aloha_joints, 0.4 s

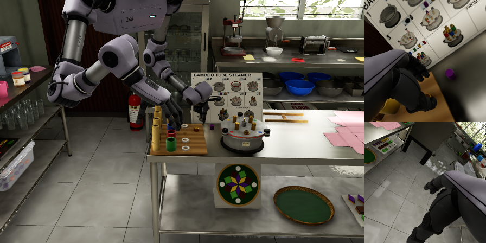R joints 11 30 122 48 -92 -12, 481 -310 413, 0 0 -100, 82 57 0, 96, tips 15 -12 123, 26 105 124, 5 106 125, -16 106 122, -40 102 103. L joints -28 0 94 -26 -92 138, 126 368 86, 1 0 -100, 68 -73 0, 44, tips 15 -17 124, 23 -76 125, 5 -76 125, -11 -40 66, -27 -38 59. Torso joints 706. Base. Camera 1082 -887 806, -60 68 -43, 75 66 0
[-0.490, 0.006, 1.635, -0.451, -1.611, 2.416, 0.46, 0.015, -0.017, 0.124, 0.023, -0.076, 0.125, 0.005, -0.076, 0.125, -0.011, -0.040, 0.066, -0.027, -0.038, 0.059, 0.200, 0.528, 2.132, 0.836, -1.608, -0.202, 1.00, 0.015, -0.012, 0.123, 0.026, 0.105, 0.124, 0.005, 0.106, 0.125, -0.016, 0.106, 0.122, -0.040, 0.102, 0.103, 0.706, 0.000, 0.000, 0.000]

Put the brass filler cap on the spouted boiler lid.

[-0.517, -0.042, 1.606, -0.444, -1.602, 2.526, 0.46, 0.015, -0.017, 0.124, 0.023, -0.076, 0.125, 0.005, -0.076, 0.125, -0.011, -0.040, 0.066, -0.027, -0.038, 0.059, 0.201, 0.528, 2.132, 0.836, -1.608, -0.202, 1.00, 0.015, -0.012, 0.123, 0.026, 0.105, 0.124, 0.005, 0.106, 0.125, -0.016, 0.106, 0.122, -0.040, 0.102, 0.103, 0.706, 0.000, 0.000, 0.000]
